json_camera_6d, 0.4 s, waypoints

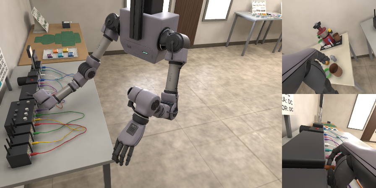R -706 52 1363, -50 61 62, 6 -69 72, 0, tips 11 37 107, 22 55 109, 5 45 63, -12 43 56, -28 40 50. L -60 224 784, -6 82 57, 63 -41 66, 96, tips 15 12 123, 26 -106 124, 5 -106 125, -16 -106 122, -40 -102 103. Base. Camera 897, 6 -82 -57
{"right": {"position": [-0.706, 0.052, 1.363], "rotation": [-0.864, -0.396, -0.310, 0.057, -0.689, 0.722], "gripper": 0.000, "thumb": [0.011, 0.037, 0.107], "index": [0.022, 0.055, 0.109], "middle": [0.005, 0.045, 0.063], "ring": [-0.012, 0.043, 0.056], "little": [-0.028, 0.040, 0.050]}, "left": {"position": [-0.060, 0.224, 0.784], "rotation": [-0.774, -0.401, 0.490, 0.631, -0.412, 0.658], "gripper": 0.096, "thumb": [0.015, 0.012, 0.123], "index": [0.026, -0.106, 0.124], "middle": [0.005, -0.106, 0.125], "ring": [-0.016, -0.106, 0.122], "little": [-0.040, -0.102, 0.103]}, "base": [0.000, 0.000, 0.000]}

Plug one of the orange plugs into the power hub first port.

{"right": {"position": [-0.711, 0.052, 1.357], "rotation": [-0.863, -0.397, -0.313, 0.054, -0.688, 0.724], "gripper": 0.000, "thumb": [0.018, 0.053, 0.097], "index": [0.021, 0.038, 0.098], "middle": [0.005, 0.045, 0.063], "ring": [-0.012, 0.043, 0.056], "little": [-0.028, 0.040, 0.051]}, "left": {"position": [-0.062, 0.224, 0.783], "rotation": [-0.774, -0.401, 0.490, 0.630, -0.411, 0.659], "gripper": 0.096, "thumb": [0.015, 0.012, 0.123], "index": [0.026, -0.105, 0.124], "middle": [0.005, -0.106, 0.125], "ring": [-0.016, -0.106, 0.122], "little": [-0.040, -0.102, 0.103]}, "base": [0.000, 0.000, 0.000]}
